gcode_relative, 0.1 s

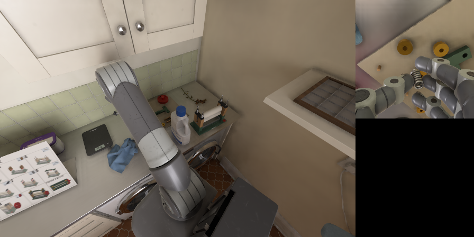R 621 -186 84, -13 -23 -97, 65 -75 9, 10, tips 0 -13 174, 30 9 175, 0 20 179, -30 7 175. Base. Head -49 49. Camera -8 98 861, 43 -49 -76, -75 -66 0

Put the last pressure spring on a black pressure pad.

G91 G1 X-2.9 Y-5.4 Z1.8 A0.0 B0.0 C-1.0 S0.0
M100 (thumb) 0.0 -1.5 0.4
M100 (index) 0.0 2.0 -0.2
M100 (middle) 0.0 1.8 0.0
